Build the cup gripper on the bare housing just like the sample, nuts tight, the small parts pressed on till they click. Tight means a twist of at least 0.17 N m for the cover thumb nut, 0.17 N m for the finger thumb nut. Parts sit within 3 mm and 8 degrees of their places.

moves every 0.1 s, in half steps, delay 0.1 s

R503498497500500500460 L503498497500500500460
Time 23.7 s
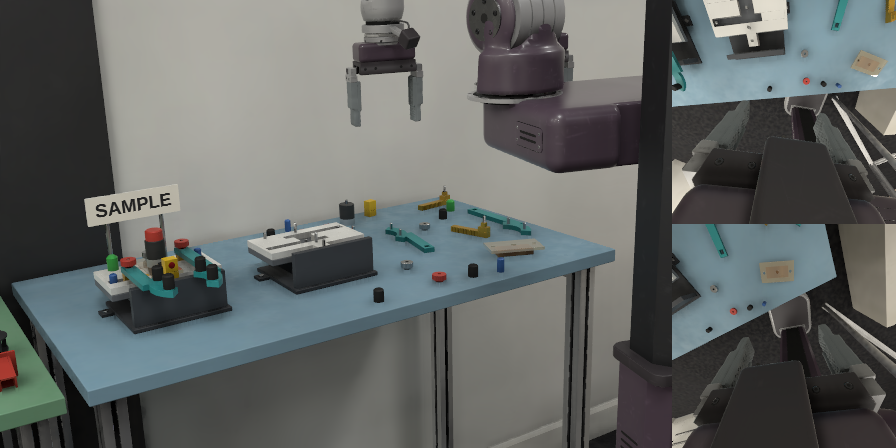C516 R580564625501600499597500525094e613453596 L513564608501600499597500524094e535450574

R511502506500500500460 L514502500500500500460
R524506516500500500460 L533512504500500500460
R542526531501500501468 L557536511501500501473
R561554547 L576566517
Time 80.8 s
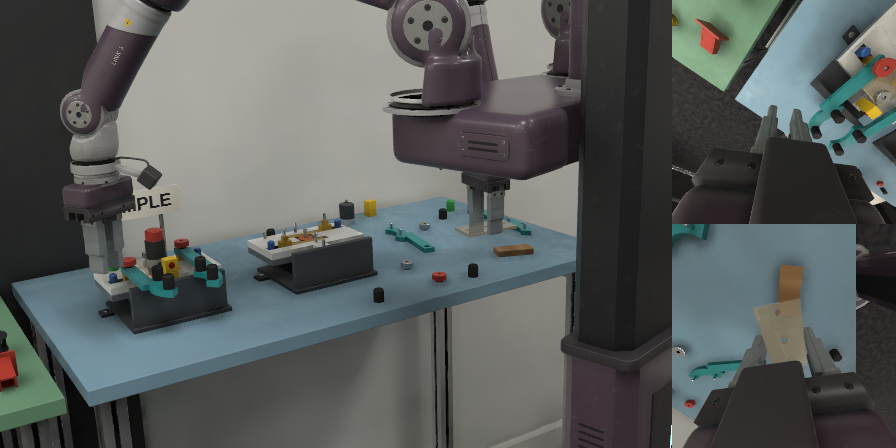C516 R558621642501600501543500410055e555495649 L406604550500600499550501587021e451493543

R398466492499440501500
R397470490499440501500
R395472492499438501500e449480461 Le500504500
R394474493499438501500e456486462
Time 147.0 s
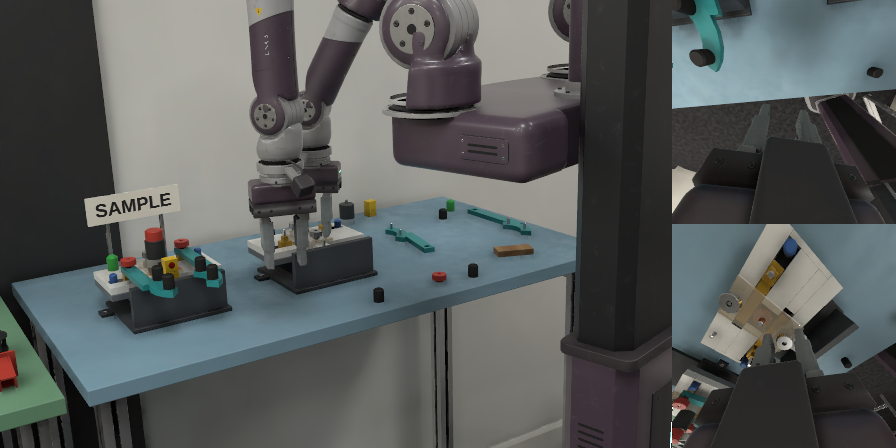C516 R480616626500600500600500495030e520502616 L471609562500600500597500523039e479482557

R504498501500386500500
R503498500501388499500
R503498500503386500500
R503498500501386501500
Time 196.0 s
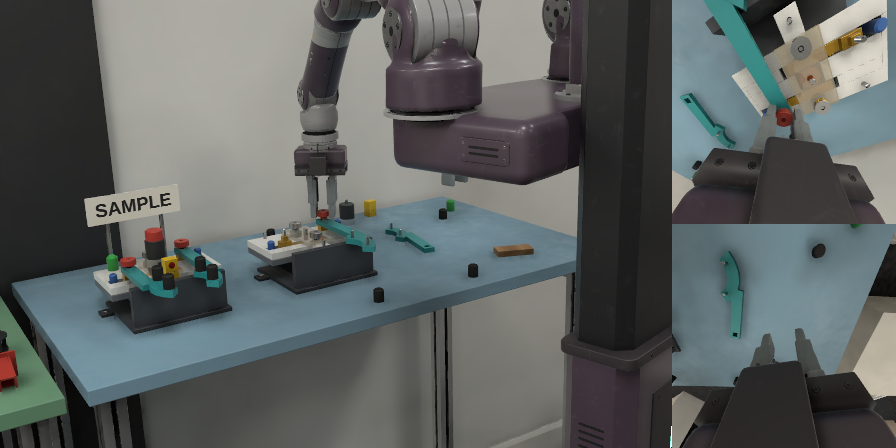C516 R551608680500600500572500569032e563486655 L484614647500600500403500524023e500508599

L501498499499618501500
L501498499500622503500
L501498499500622503500
L501498499499620501500
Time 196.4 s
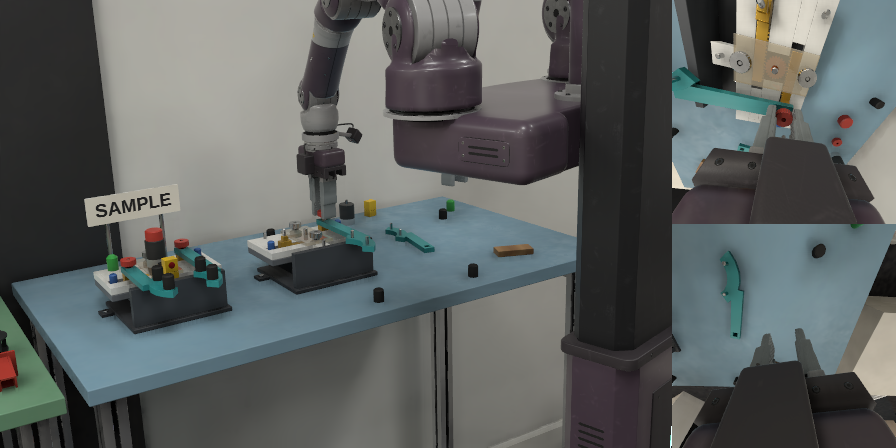C516 R551608680500600500572500569032e563486655 L484614647500600500456499590023e500508599

L501498499499620501500
L500498497501620501500
L500498497501620501500
L500498497500620503500
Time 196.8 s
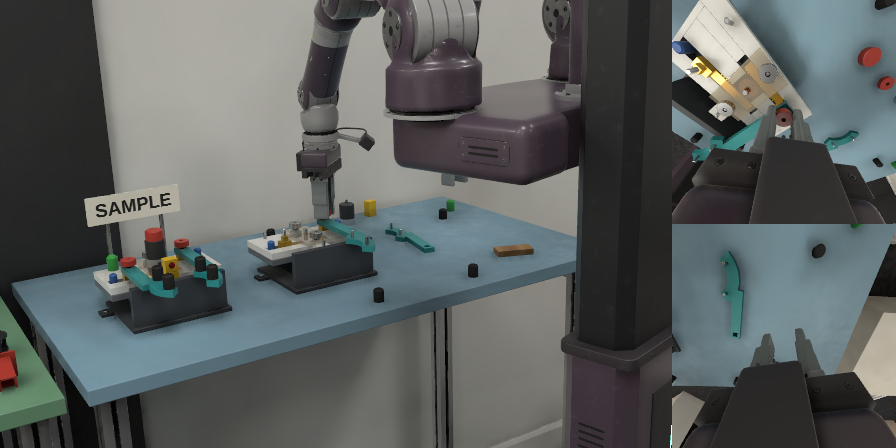C516 R551608680500600500572500569032e563486655 L484614647500600501550499586023e500507599

L500498497500622503500
L500498497500622503500
L499498499500620503500
L499498499500620503500
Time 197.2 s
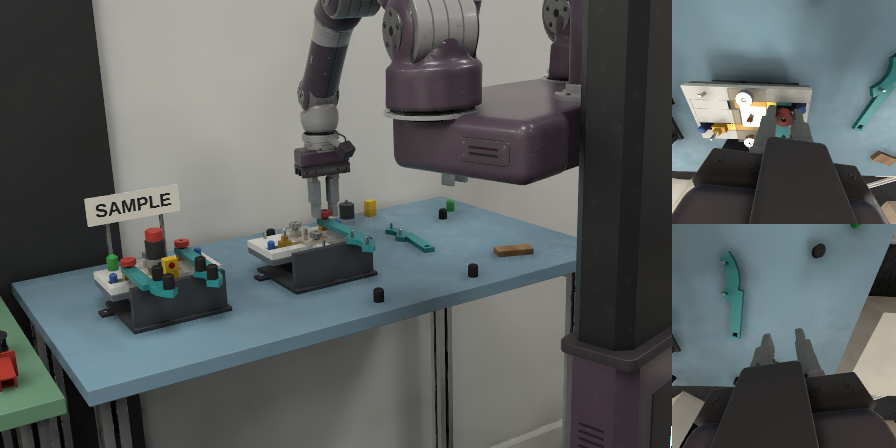C516 R551608680500600500572500569032e563486655 L484614647500600501596500526023e500507599

L499498499500620503500
L499498499500620503500
L499498499500622503500
L500498497500622503500
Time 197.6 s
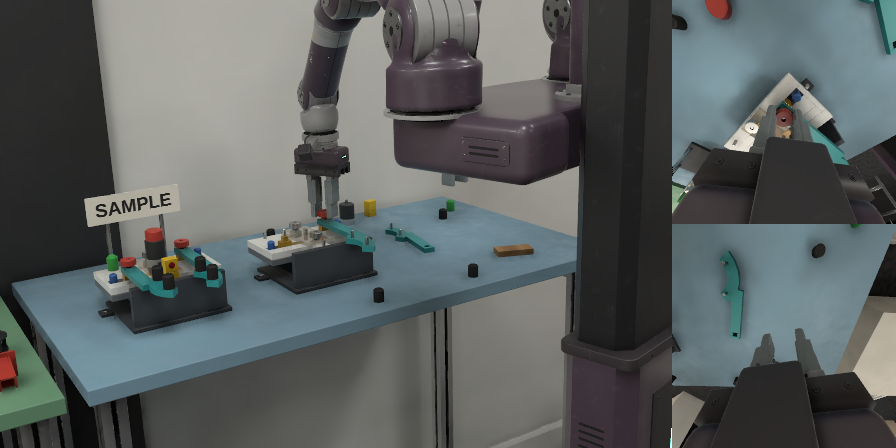C516 R551608680500600500572500569032e563486655 L484614647500600500575500434023e500507600

Re497502503 L500498497501620501500e501506496
L499498499501620501500
L499498499501620501500
L500500497501620501500
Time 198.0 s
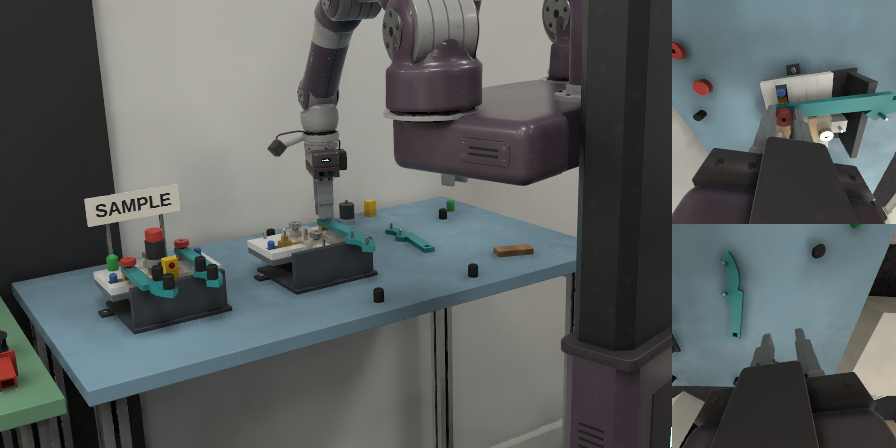C516 R551608680500600500572500569032e563486655 L484614647500600500496500400023e500508599

L500500497501620501500
L499500499501622501500
L499498499501612501500
L500498497501572501500
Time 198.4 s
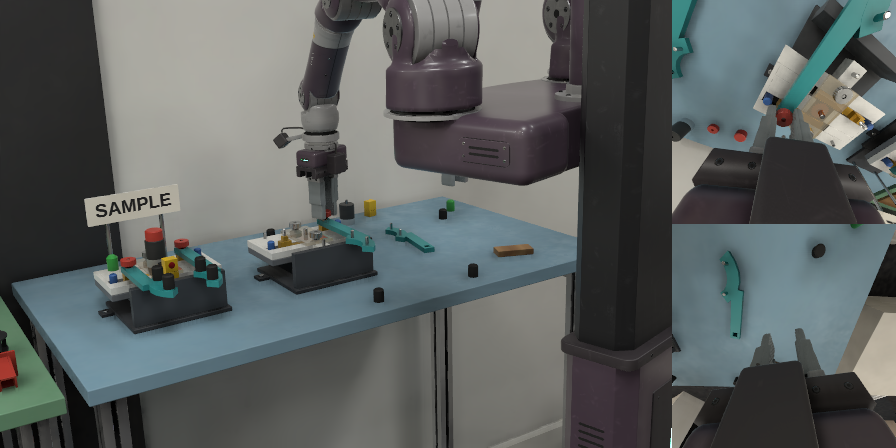C516 R551608680500600500572500569032e563486656 L484614647500600500428500431023e500508599

hold
hold
hold
L499498499501500499515
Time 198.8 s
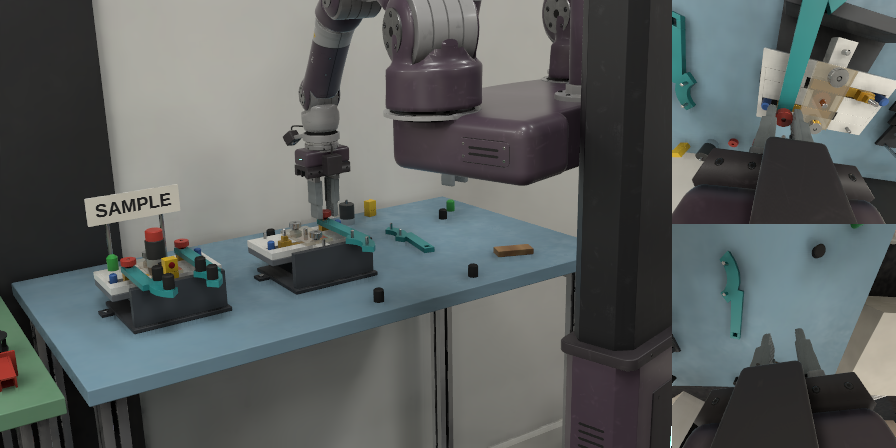C516 R551608680500600500572500569032e563486655 L484614647499600500415500447023e501508599

L499498499501500499509
L500500497500500500500
hold
L501498496500476500500
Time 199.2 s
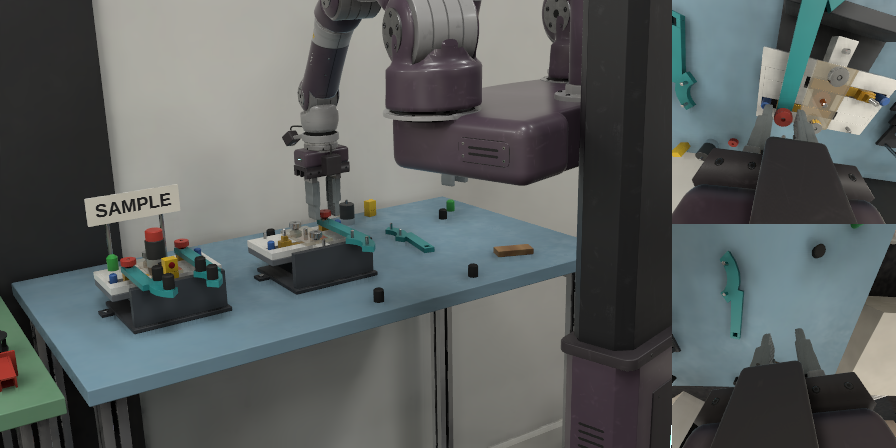C516 R551608680500600500572500569032e563486655 L484614647500600500415500447032e500508599

L500498497501430499500
L500498497501398499500
L500498497500388497500
L500498497500388497500
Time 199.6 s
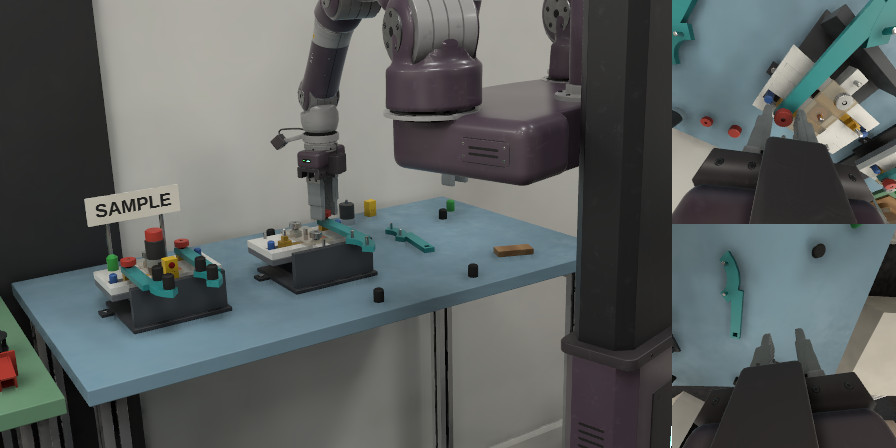C516 R551608680500600500572500569032e563486655 L484614647500600500463500407032e500508599

L500498497501388499500
L500498497500388500500
L500498497499386499500
L500498497500386497500
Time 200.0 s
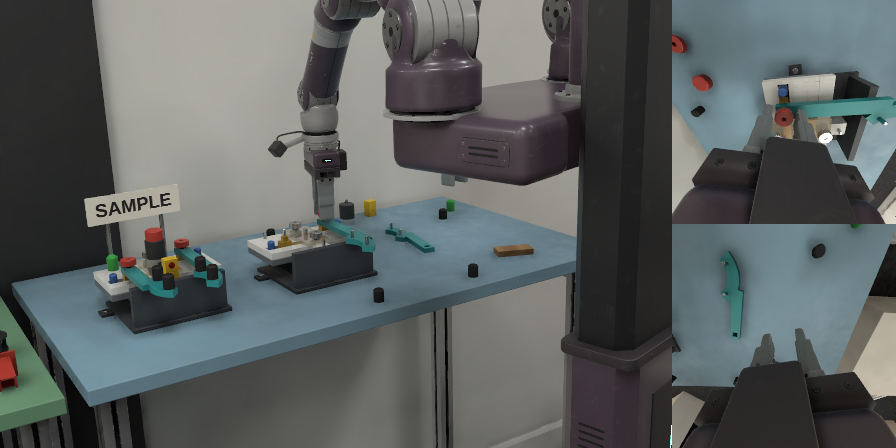C516 R551608680500600500572500569032e563486656 L484614647500600500544500410032e500508599

L500498497501388499500
L500498497500386500500
L501498496500388500500
L501498496501386499500
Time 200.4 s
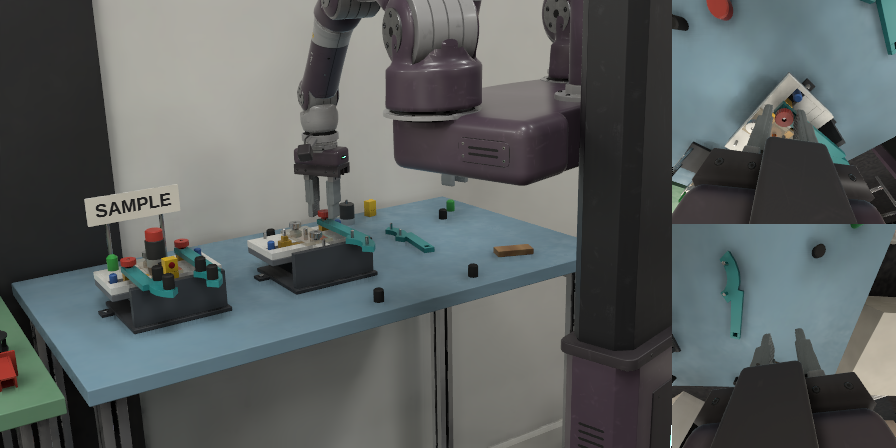C516 R551608680500600500572500569032e563486655 L484614647500600500596500471032e500507600

L500498497501386499500
L500498497500388497500
L500498497500386497500
Re497502503 L500498497501386499500e500508497
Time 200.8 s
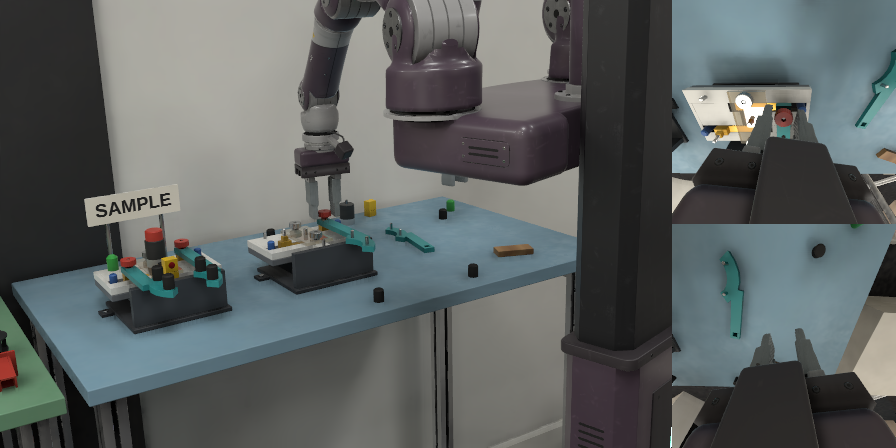C516 R551608680500600500572500569032e563486655 L484614647500600500586500552032e500507600

L500498497501386499500
L500498497501386499500
L500498497501386499500
L500498497501386499500
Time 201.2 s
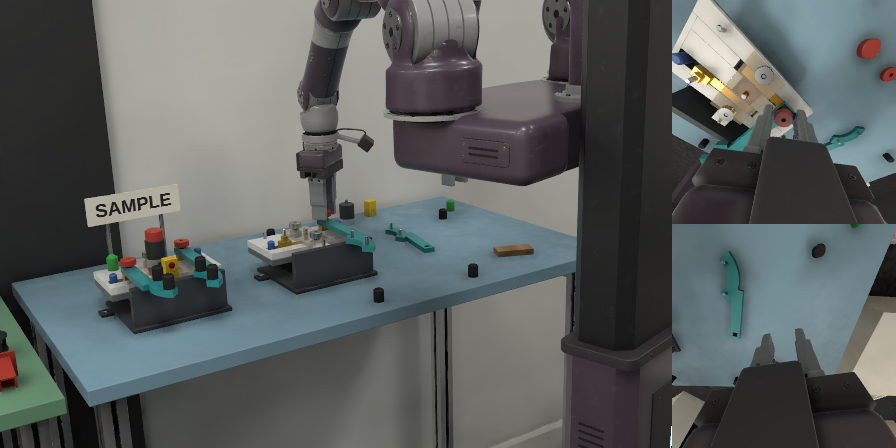C516 R551608680500600500572500569032e563486656 L484614647500600500520500598032e500508599

L500498497500386497500
L500498497500386497500
L500498497500386500500
L500498497500386500500
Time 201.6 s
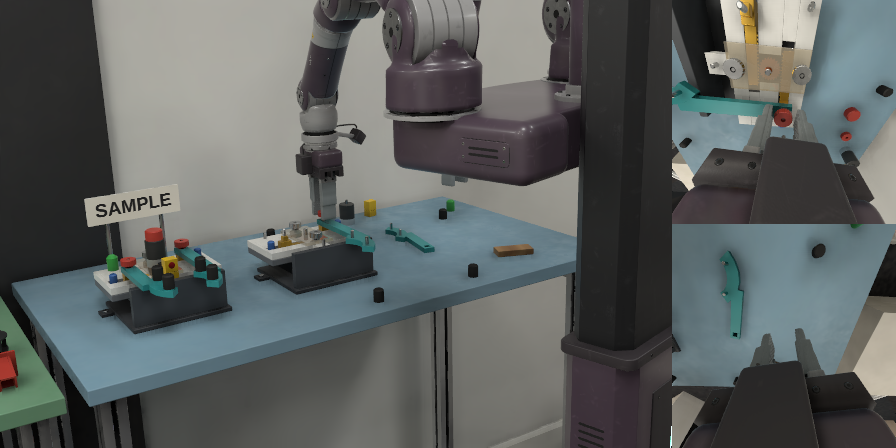C516 R551608680500600500572500569032e563486656 L484614647500600500440500580032e500508599

L500498497501388499500
L500498497501386499500
L500498497501386499500
L501498496500412500500
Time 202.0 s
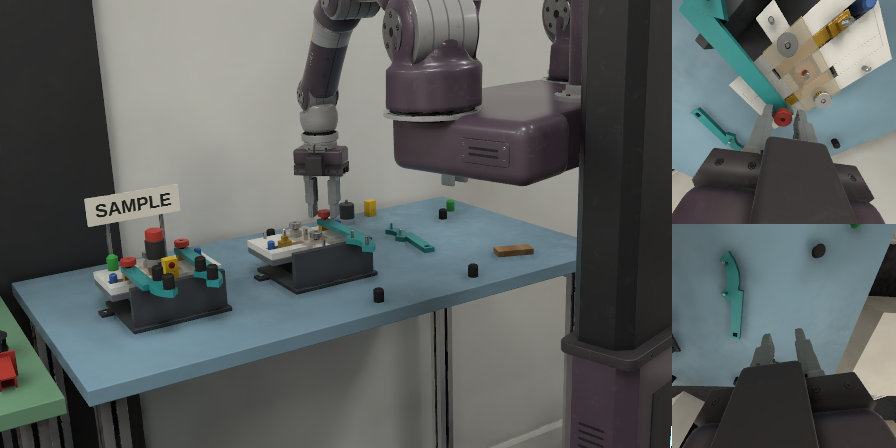C516 R551608680500600500572500569032e563486656 L484614647500600500401500510032e500508599

L500498497500456500500
hold
hold
hold
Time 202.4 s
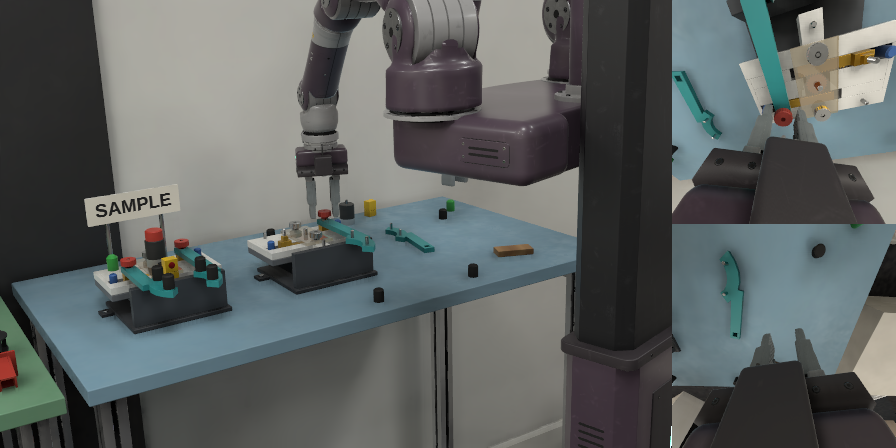C516 R551608680500600500572500569032e563486656 L484614647500600500400500491032e500508599

L501498496500500500468
hold
hold
hold
L500498497500526500500
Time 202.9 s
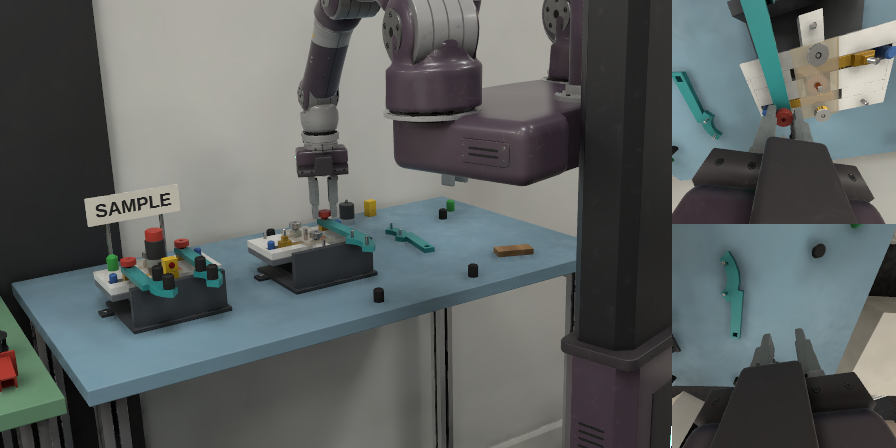C516 R551608680500600500572500569032e563486656 L484614647500600500400500491023e500507599

L500498497500570500500
L500498497500600500500
L500498497501610501500
L500500497501614501500
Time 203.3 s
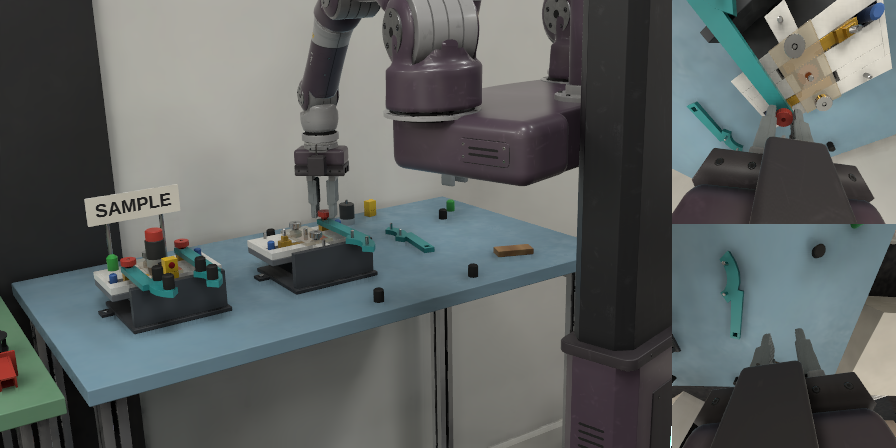C516 R551608680500600500572500569032e563486656 L484614647500600500406500533023e500507600

L500500497500614503500
L500500497499612501500
L500500497499614501500
L500500497500614500500
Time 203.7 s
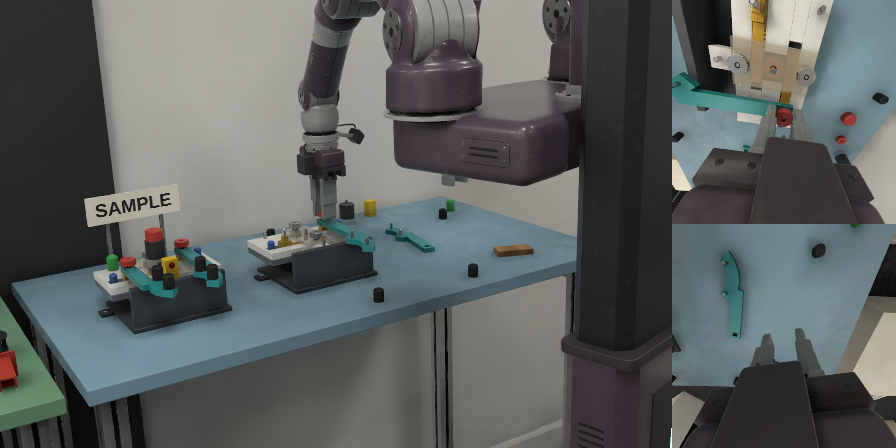C516 R551608680500600500572500569032e563486656 L484614647500600500461500592023e500507600

Re499502501 L500500497501614501500e501508496
L500500497501612501500
L500500497500614503500
L499500499499614501500
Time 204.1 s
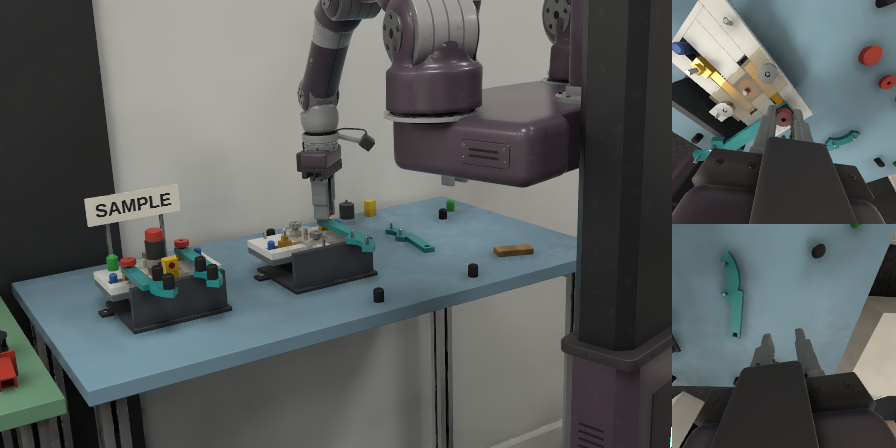C516 R551608680500600500572500569032e563486656 L484614647500600500550500587023e500508599

L499500499499614501500
L500500497501612501500
L500500497501614501500
L500500497500614500500
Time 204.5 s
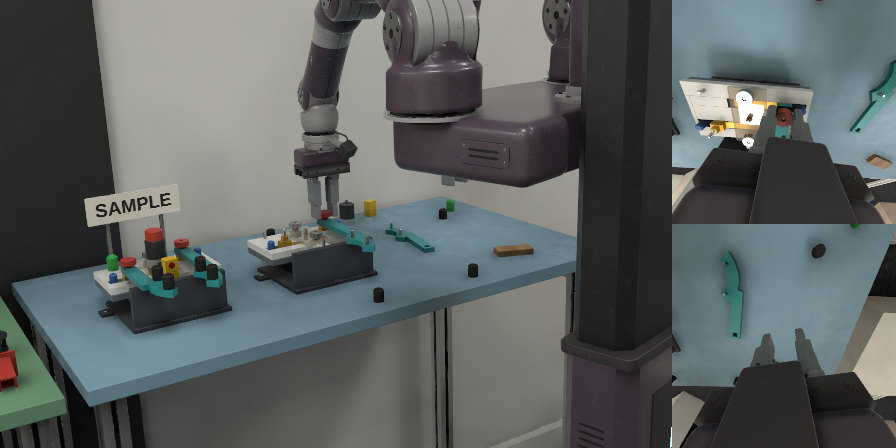C516 R551608680500600500572500569032e563486656 L484614647500600500595500531023e500508599

L500500497499614501500
L500500497500614503500
L500500497501614501500
L500500497501614501500
